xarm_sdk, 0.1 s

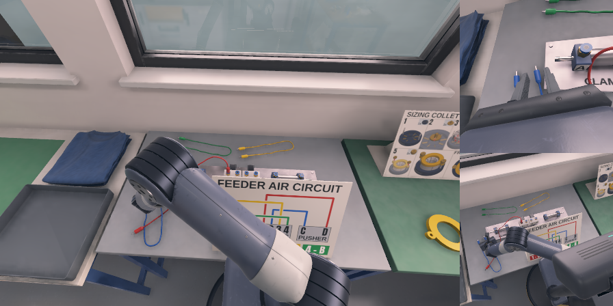R 445 484 48, 72 20 -66, 27 -96 0, 32. Base. Camera 16 160 781, 63 4 -78, 6 -100 0
arm.set_servo_cartesian([445.1, 484.1, 47.6, 180.0, -48.7, 15.4])
arm.set_gripper_position(249)
base.move(0.0, 0.0, 0.0)

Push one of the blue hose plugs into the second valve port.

arm.set_servo_cartesian([451.2, 488.3, 32.0, 179.5, -48.6, 16.2])
arm.set_gripper_position(179)
base.move(0.3, -0.1, 0.0)
